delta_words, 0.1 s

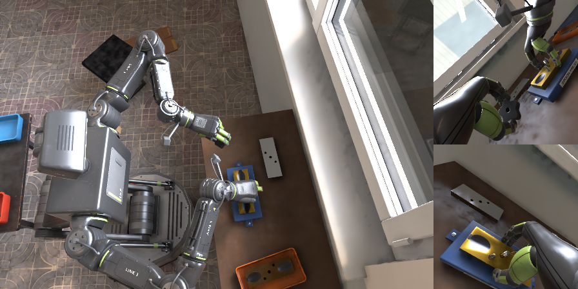R 21 1108 294, -4 99 10, 99 2 14, 52, tips 15 12 125, 24 80 126, 6 80 126, -10 43 56, -22 42 51. L -60 1061 472, 48 87 -7, -82 48 32, 36, tips 15 -21 124, 24 -75 125, 6 -69 125, -10 -43 56, -22 -42 51. Base. Camera 1158, -6 92 39, 100 7 0

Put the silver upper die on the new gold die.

R up 19 away 1 tipaway 0 open 19t500490499i500510499m500511499r500498504l501498502 L right 0 close 15t501478494i497515496m501507498r500500500l500500500 B500500500
